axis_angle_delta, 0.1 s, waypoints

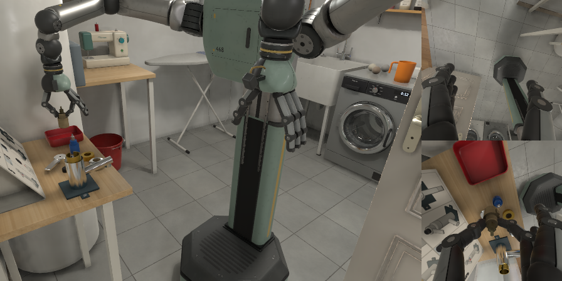R 546 -452 168, 0 1 -100, -92 40 0, 17, tips 0 -18 144, 23 81 144, 0 16 146, -23 81 144. L 422 331 332, 0 0 -100, 0 -100 0, 126, tips 0 76 145, 23 -74 147, 0 -74 147, -23 -74 147. Base. Camera 914 621 573, -67 -60 -44, -68 73 5

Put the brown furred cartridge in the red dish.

right position: -1.7 -5.6 -2.2; rotation: -0.04 0.00 -1.00 15.5; gripper: 0.3; thumb: 0.0 2.6 -1.3; index: 0.0 -0.3 0.2; middle: 0.0 -3.8 -2.4; ring: 0.0 0.1 0.0
left position: 0.0 0.0 0.0
base: 0.0 0.0 0.0
